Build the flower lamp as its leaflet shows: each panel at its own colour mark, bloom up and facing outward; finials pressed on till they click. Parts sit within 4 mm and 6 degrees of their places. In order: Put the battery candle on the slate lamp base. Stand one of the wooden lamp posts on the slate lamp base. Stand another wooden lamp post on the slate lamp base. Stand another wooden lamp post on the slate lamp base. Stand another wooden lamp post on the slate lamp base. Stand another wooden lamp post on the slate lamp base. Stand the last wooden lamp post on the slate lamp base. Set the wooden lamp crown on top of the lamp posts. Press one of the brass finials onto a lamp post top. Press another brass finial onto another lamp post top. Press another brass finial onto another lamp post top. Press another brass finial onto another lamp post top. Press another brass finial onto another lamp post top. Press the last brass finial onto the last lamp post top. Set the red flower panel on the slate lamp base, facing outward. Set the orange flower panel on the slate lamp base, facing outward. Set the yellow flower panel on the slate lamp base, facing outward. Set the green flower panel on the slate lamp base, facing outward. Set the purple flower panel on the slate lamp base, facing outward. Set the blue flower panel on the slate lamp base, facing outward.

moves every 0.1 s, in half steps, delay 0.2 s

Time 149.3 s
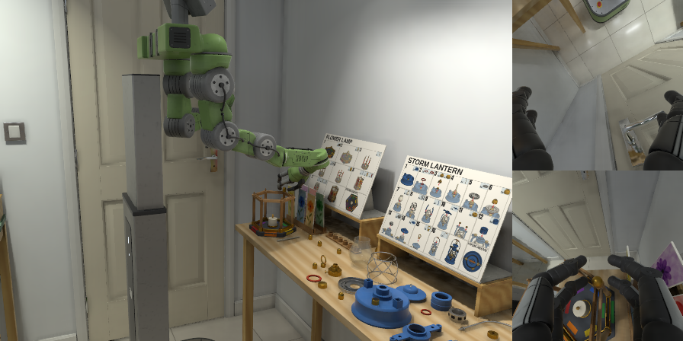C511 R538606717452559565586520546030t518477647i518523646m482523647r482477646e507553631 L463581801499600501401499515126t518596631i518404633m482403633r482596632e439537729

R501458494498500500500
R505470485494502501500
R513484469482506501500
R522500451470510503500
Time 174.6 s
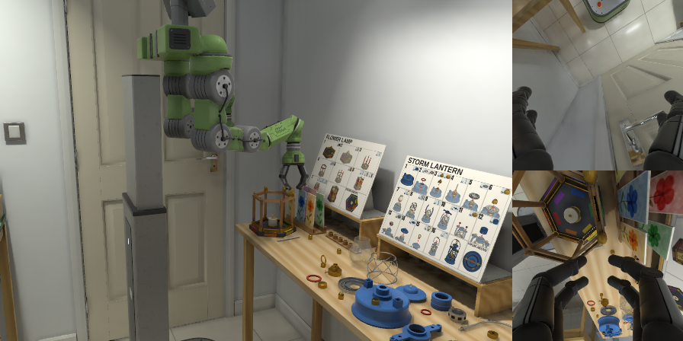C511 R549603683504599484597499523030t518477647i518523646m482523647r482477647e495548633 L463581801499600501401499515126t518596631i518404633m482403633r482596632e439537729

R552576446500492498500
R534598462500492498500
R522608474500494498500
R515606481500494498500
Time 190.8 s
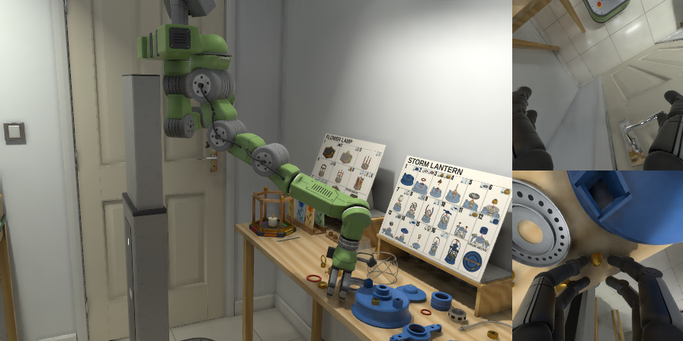C511 R568650545483599502480499402024t518481646i518521646m482519646r482481646e516556577 L463581800499600501401499515126t518596631i518404633m482403633r482596632e439536729

Rt500504500i500497500m500496500r500504500
Rt500504500i500497500m500496500r500504500
Rt500504500i500497500m500496500r500504500
Rt500504500i500497500m500496500r500504500
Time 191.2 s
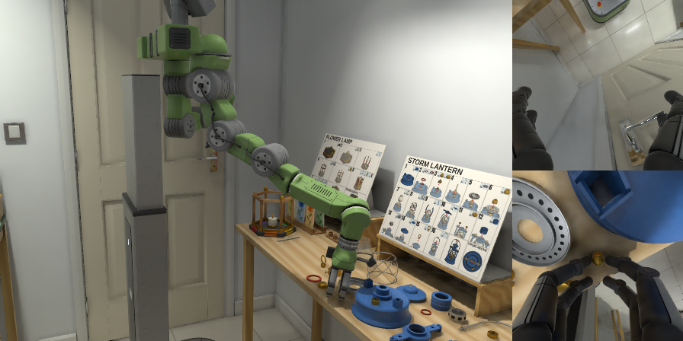C511 R568650545483599502480499402016t518486646i518518646m482514646r482486646e515556577 L463581800499600501401499515126t518596631i518404633m482403633r482596632e439536729

Rt500499500i500501500m500496500r500504500
Rm500496500r500504500
Ri500501500m500496500r500504500
Rm500495500r500504500
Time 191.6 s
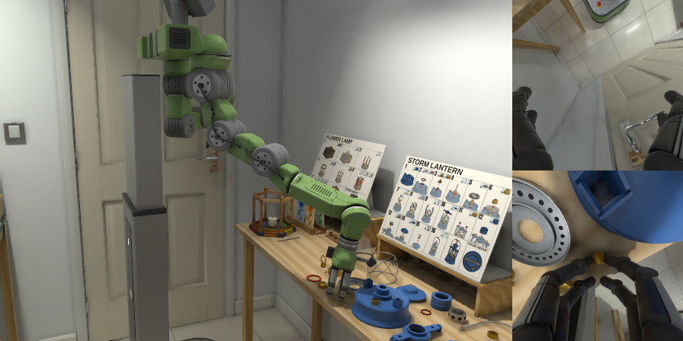C511 R568650545483599502480499402016t518486647i518518646m482510646r482490646e515556577 L463581800499600501401499515126t518596631i518404633m482403633r482596632e439536729

Rm500495500r500504500
Rt500504499i500496499m500496498r500504498
Rt500509497i500488497m500490495r500511495
Rt500504501i500496501m500498500r500503500
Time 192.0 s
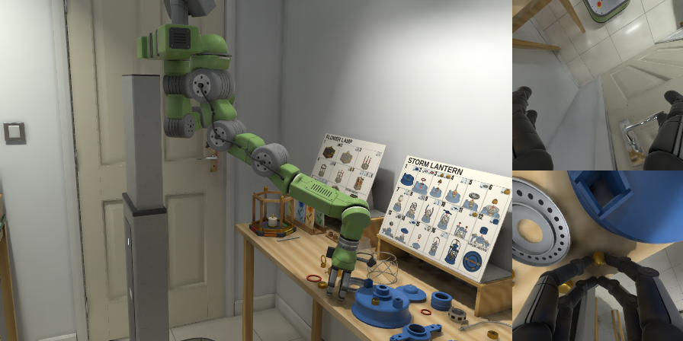C511 R568650545483599502480499402016t518486646i518518646m482506647r482493647e515556577 L463581800499600501401499515126t518596631i518404633m482403633r482596632e439536729

Rt500502499i500496499m500494498r500506498
Rt500507496i500489495m500487494r500512494
R500490500t500512494i500483492m500481490r500518490
R503472504
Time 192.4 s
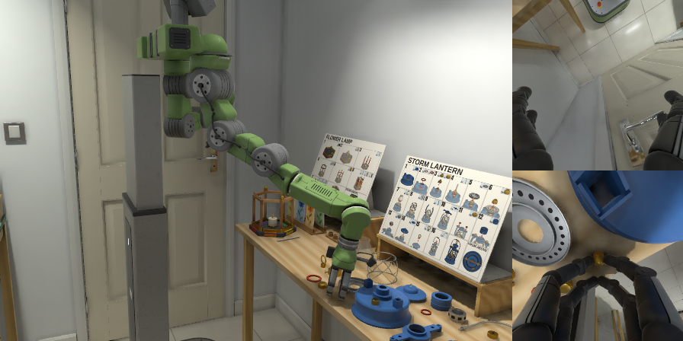C511 R568650545483599502480499402013t518488646i518516646m482506647r482494646e515556577 L463581800499600501401499515126t518596631i518404633m482403633r482596632e439536729

R511458518502496500500m500481490r500518491
R525450536502488500500
R538442552500480500500
R546436563500476500500
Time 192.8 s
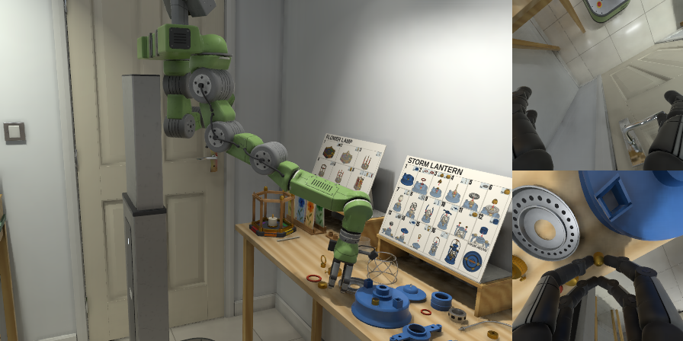C511 R572642549483599502484499401011t518488646i518516646m482505646r482495646e515553580 L463581800499600501401499515126t518596631i518404633m482403633r482596632e439536728

R548432567500474500500
R548428567500474500500
R546428567502474502500
R545432569502474502500
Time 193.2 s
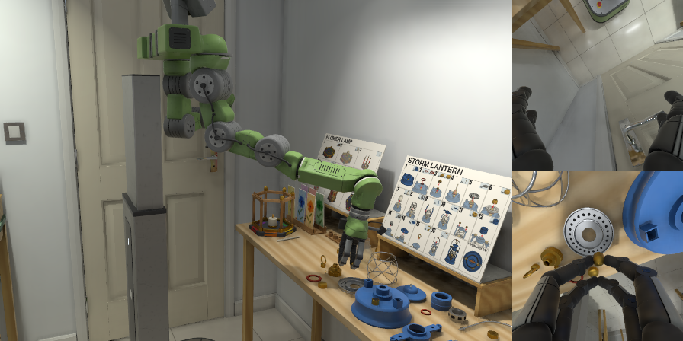C511 R582628563484599498503498400011t518488646i518516646m482505646r482495646e519548587 L463581800499600501401499515126t518596631i518404633m482403633r482596632e439536729

R533436575502472500500e518490535 Le500498502
R515440585500470500500e501500540
R490452591500470502500
R468466595502470502500
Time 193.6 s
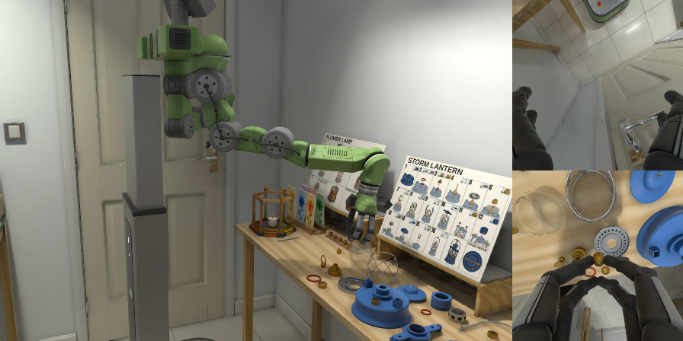C511 R590615580484599495523499403011t518488646i518516646m482505646r482495646e521545594 L463581800499600501401499515126t518596631i518404633m482403633r482596632e439536728

R446482595502472502500
R437488590500474502500
R432492587500474502500
R432494585502474502500e438510529
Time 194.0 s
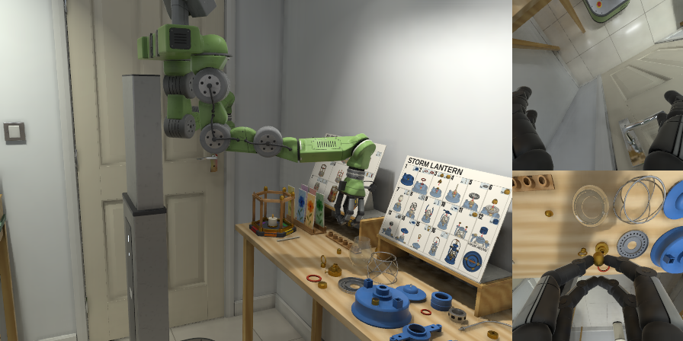C511 R581609600486599491543498410011t518488646i518516646m482505646r482495646e511545603 L463581800499600501401499515126t518596631i518404633m482403633r482596632e439535728

R429494583502476502500e441512524
R429494583500476502500e445510522
R428496586500476502500e449512519
R426496586503474504500e452514516
